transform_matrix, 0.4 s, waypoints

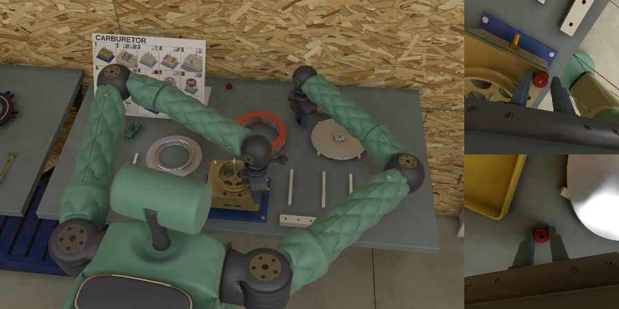R 882 -248 15, 0 0 -100, -72 -69 0, 24. L 444 -159 115, 0 0 -100, -94 -33 0, 32. Base. Camera -575 -334 1512, 63 15 -76, 21 -98 -2
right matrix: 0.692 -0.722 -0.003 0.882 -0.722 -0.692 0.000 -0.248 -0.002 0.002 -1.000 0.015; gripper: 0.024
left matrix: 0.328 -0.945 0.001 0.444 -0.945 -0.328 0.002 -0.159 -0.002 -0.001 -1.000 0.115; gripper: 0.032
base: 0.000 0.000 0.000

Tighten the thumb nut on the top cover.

right matrix: 0.699 -0.715 -0.002 0.882 -0.715 -0.699 0.000 -0.248 -0.002 0.001 -1.000 0.015; gripper: 0.000
left matrix: 0.938 -0.346 -0.003 0.444 -0.346 -0.938 0.005 -0.158 -0.005 -0.004 -1.000 0.116
